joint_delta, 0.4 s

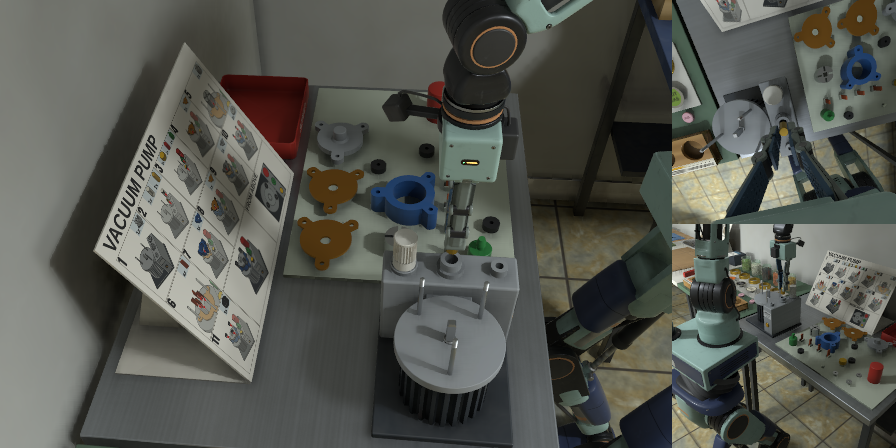R joints -24 9 -18 117 3 54 14, 418 46 216, 0 0 -100, -18 -98 1, 14. Torso joints 351. Base. Camera 602 641 873, -4 -68 -73, -100 9 -2

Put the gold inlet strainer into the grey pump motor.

R501503500504502493499486
